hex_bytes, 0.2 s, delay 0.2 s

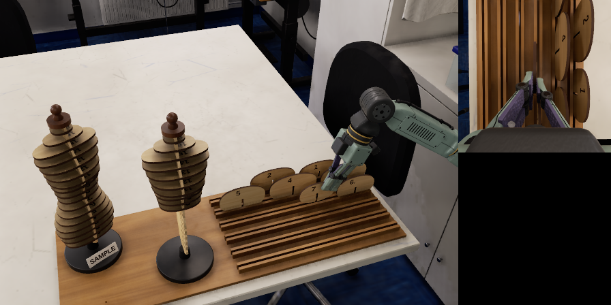R 263 859 945, -36 93 -11, -31 -1 95, 4. Base. Camera 950, 0 62 78, 100 0 0

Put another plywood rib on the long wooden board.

7F5899816800800800FFF800800800
